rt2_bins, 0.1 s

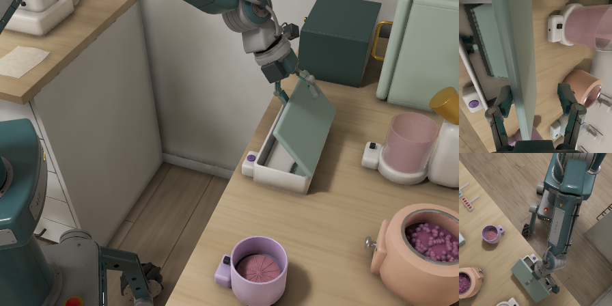R 665 0 149, 47 -30 -83, 70 -44 56, 52. Camera 390 -708 730, 13 71 -70, 98 -20 -2

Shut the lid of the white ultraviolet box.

0 129 128 128 128 128 128 66
